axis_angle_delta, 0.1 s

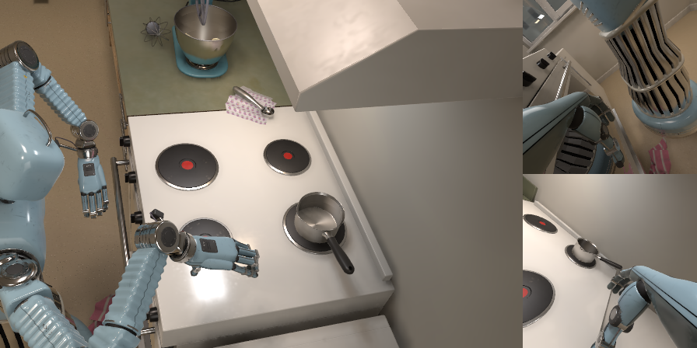R 550 -201 1062, 0 0 -100, 100 0 0, 108, tips 16 23 126, 25 155 127, 7 155 127, -11 156 122, -28 156 103. L 253 322 703, -1 21 -98, -4 98 21, 70, tips 16 -46 128, 25 -132 127, 7 -132 127, -11 -133 123, -28 -135 106. Camera 283 -840 2183, 29 60 -74, 95 -26 16

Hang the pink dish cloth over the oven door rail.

right position: 0.0 0.0 0.0
left gripper: 7.0; index: 0.0 0.0 0.0; middle: 0.0 0.0 0.0; ring: 0.0 0.0 0.0; little: 0.0 0.0 0.0
